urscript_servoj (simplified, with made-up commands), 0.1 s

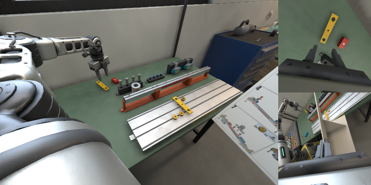R joints 116 47 -106 63 -32 93 -32, 508 -234 384, -7 70 -71, 77 -42 -49, 3. L joints 92 86 -103 72 -86 77 -94, 364 611 116, 3 1 -100, 98 18 3, 48. Torso joints 449. Base. Head 43 43. Camera 101 56 507, 54 50 -68, 68 -73 0
right: servoj([2.0235, 0.8282, -1.8424, 1.0929, -0.5664, 1.6164, -0.5653])
right: rq_move(249)
left: servoj([1.6007, 1.5029, -1.8058, 1.2527, -1.5075, 1.3453, -1.6439])
left: rq_move(143)
set_torso([0.449])
set_base([0.000, 0.000, 0.0000])
set_head([0.7488, 0.7495])

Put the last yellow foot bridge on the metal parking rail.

right: servoj([2.0259, 0.8268, -1.8488, 1.0900, -0.5592, 1.6185, -0.5664])
right: rq_move(255)
left: servoj([1.6066, 1.4021, -1.9997, 1.0078, -1.3527, 1.2065, -1.9409])
